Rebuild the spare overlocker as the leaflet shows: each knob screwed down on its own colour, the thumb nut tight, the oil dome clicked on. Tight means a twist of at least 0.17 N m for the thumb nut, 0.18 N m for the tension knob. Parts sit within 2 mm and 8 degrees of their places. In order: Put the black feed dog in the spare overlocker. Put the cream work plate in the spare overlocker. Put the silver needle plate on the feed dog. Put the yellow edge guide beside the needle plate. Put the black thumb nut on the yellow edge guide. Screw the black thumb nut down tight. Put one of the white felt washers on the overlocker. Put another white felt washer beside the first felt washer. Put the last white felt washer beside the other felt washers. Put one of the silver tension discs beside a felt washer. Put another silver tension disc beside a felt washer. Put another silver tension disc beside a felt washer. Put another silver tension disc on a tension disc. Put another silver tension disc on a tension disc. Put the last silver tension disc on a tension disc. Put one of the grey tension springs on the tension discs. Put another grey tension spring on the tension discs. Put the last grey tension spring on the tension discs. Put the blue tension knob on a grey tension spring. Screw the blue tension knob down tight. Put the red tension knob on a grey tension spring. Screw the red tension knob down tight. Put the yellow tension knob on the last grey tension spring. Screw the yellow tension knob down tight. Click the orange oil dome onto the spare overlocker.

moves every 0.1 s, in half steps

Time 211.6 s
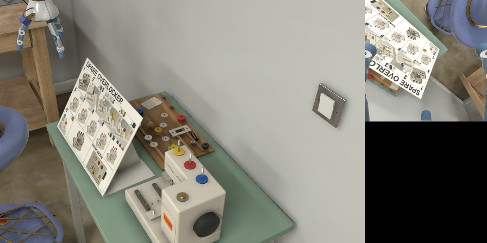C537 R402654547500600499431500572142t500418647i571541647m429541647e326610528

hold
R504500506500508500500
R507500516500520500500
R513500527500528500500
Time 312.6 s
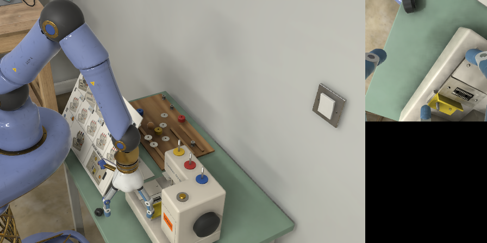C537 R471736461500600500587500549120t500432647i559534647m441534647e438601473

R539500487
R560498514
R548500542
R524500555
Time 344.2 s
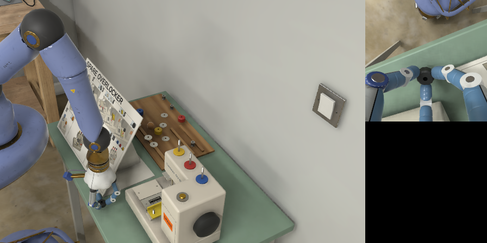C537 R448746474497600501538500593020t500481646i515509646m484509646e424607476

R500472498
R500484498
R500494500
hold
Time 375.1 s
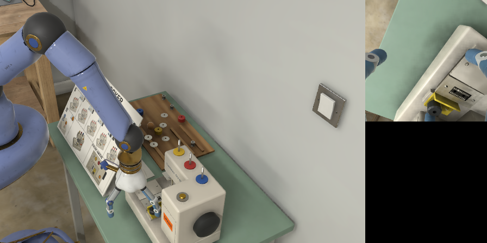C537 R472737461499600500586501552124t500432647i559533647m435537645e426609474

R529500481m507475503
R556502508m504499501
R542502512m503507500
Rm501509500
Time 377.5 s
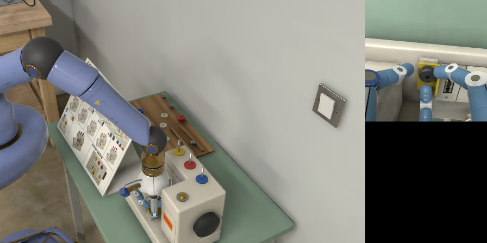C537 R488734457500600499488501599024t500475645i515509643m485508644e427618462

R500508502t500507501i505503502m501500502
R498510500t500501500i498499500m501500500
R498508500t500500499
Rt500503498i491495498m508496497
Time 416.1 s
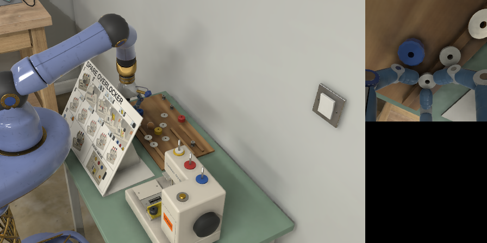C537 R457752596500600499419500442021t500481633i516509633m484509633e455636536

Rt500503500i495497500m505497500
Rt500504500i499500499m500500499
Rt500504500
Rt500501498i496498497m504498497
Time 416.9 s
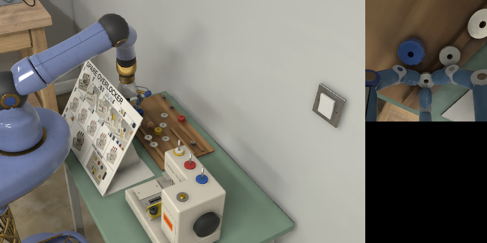C537 R457752596500600499419500442018t500483633i515508633m485508633e455636536

hold
Rm510496494
R500500500
R502494500
R502486500
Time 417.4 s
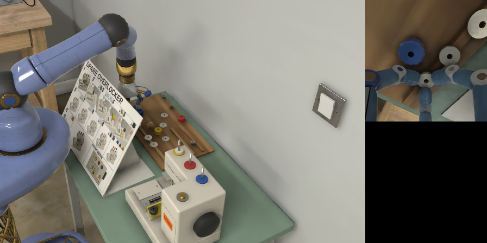C537 R457752596500600499419500442018t500483633i515508633m485508633e455635536

R502482498
R502482500
R500484502
R498488500
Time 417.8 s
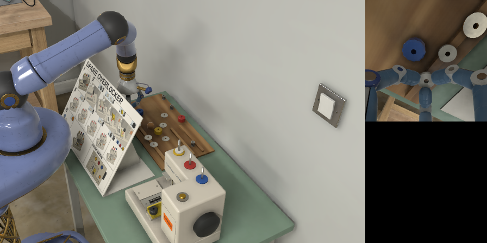C537 R457748596501600499419500441018t500483633i515508633m485508633e455633535

R498494500
R500498500
hold
hold
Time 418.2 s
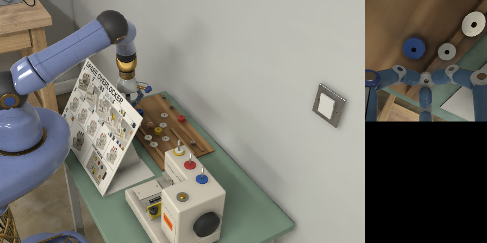C537 R457747596500600499419500442018t500483633i515508633m485508633e455632534

R517482471500504500500
R532464439500510500500
R541454422500516500500
R543450416500518500500
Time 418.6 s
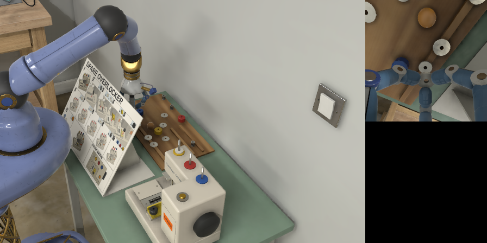C537 R464739582501600500414501449018t500483633i515508633m485508633e455625525

R543450414500516500500
R545452414498516500500
R543454412498518502500e493464422
R541454412498518502500e489468420
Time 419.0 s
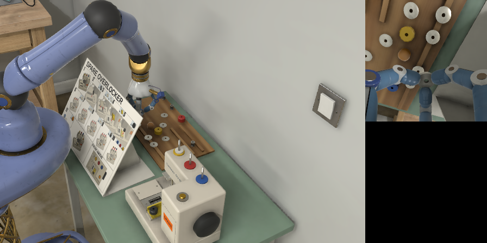C537 R473729563501600500408501461018t500483633i515508634m485508633e454614507

R539452415498516502500e481466429
R537450419498516502500e474466435
R539452421500516500500
R541454420500518500500
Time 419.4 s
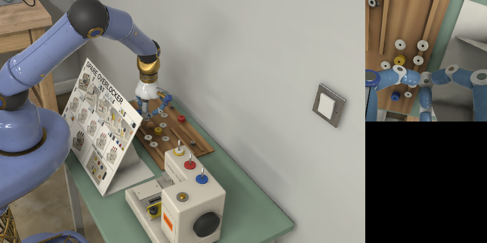C537 R482718545501600500404501473018t500483633i515508634m485508633e448607492

R543452416498518502500
R545450416498516502500
R541450418500516500500
R539450419500518500500
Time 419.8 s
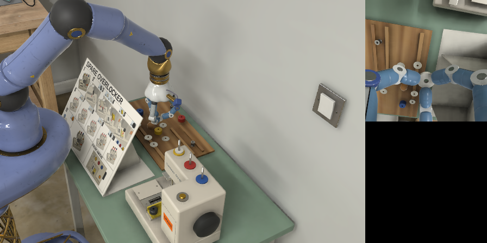C537 R491707526500600500401500486018t500483633i515508634m485508633e441602481

R537452417498518502500
R539452413498518500500
R537452413498520500500
R535454415500520500500
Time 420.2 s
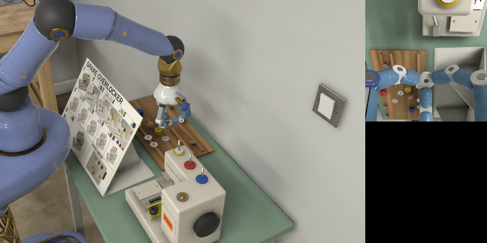C537 R498697509500600499400500499018t500483633i515508634m485508633e435599473

R537458415500518500500
R539462415498520502500
R539466411498522502500e503512472
R542470408498522500500e505518468
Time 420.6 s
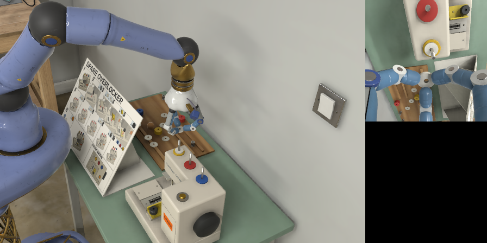C537 R507688487499600499401499516018t500483633i515508634m485508633e433600467

R544482406500524500500e513522472
R543498414500524500500e521528477
R530518437498520500500
R515532463498516500500
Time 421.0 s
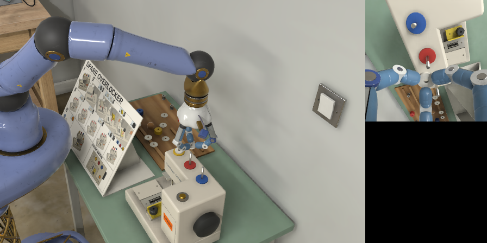C537 R514689471498600500405498532018t500483633i515508634m485508633e437606462

R507524484
hold
hold
hold
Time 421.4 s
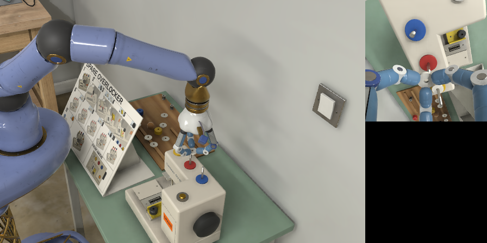C537 R515691470499600499406499534018t500483633i515508634m485508633e438607461

hold
R496500500500500498500
R492502500
R494502502
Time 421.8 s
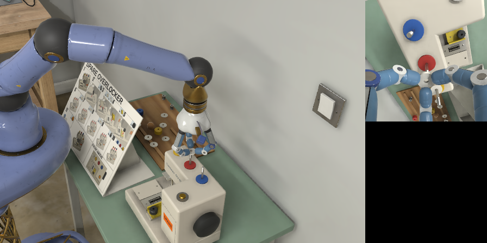C537 R514691470500600499406500534018t500483633i515508634m485508633e437606461

hold
hold
Rt500506496i491496494m509495495
hold
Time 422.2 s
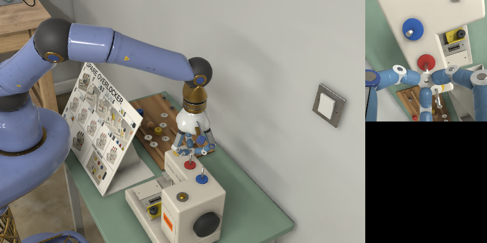C537 R514692470499600499406500534018t500483633i515508633m485508634e437606461

R500502498
R500504496
R498508498
R498512500
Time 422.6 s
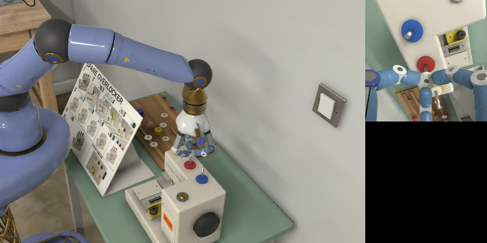C537 R513693470499600499406500534018t500483632i514508633m485508634e437606460

R500524500
R502534500
R500538500
R498536498
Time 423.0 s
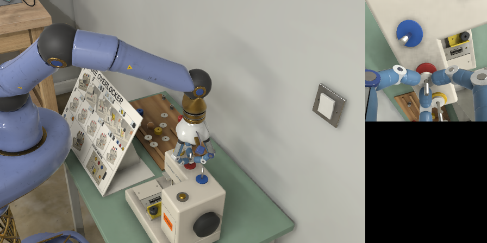C537 R513700470499600500406499534018t500483632i514508633m485508634e439609460

R498524498
Rt500504497i493496496m507496495
R498502500t500501499i498499499m503499499
Rt500499500i501500500m499500500
